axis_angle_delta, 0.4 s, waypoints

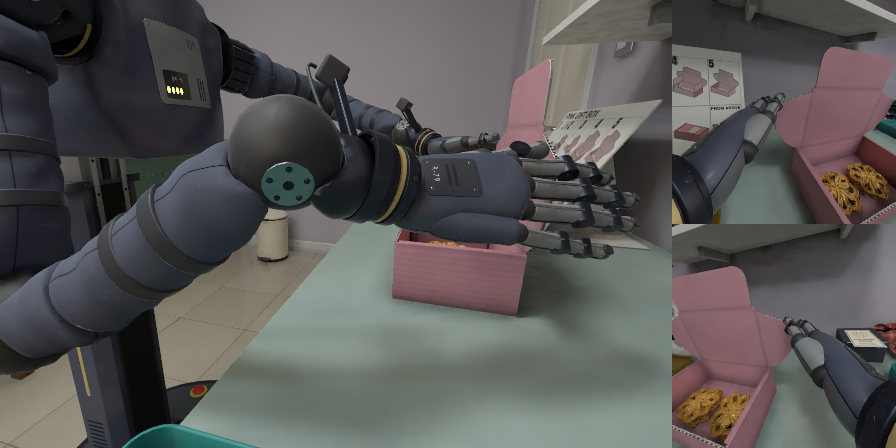R 568 -159 919, 31 72 -62, 94 -11 33, 30, tips 56 104 74, 26 143 97, 4 153 102, -18 145 98, -39 121 88. L 596 166 925, 18 -77 -62, -94 6 -34, 29, tips 56 -104 75, 26 -143 97, 5 -153 102, -18 -144 98, -39 -121 88. Base. Camera 496 -507 1011, -22 94 -27, 97 24 1

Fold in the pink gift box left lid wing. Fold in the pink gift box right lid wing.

right position: 1.0 0.4 -0.4; rotation: 0.10 -0.60 -0.79 0.1; gripper: 3.0; thumb: 0.0 0.0 0.0; index: 0.0 0.0 0.1; middle: 0.0 0.0 0.0; ring: 0.0 0.0 0.0; little: -0.1 0.2 -0.3
left position: 1.0 -0.5 -0.9; rotation: 0.05 -0.07 1.00 0.3; gripper: 2.9; thumb: 0.0 0.0 0.0; index: 0.0 0.0 0.0; middle: 0.0 0.0 0.0; ring: 0.0 0.0 0.0; little: 0.0 -0.2 -0.3
base: 0.0 0.0 0.0
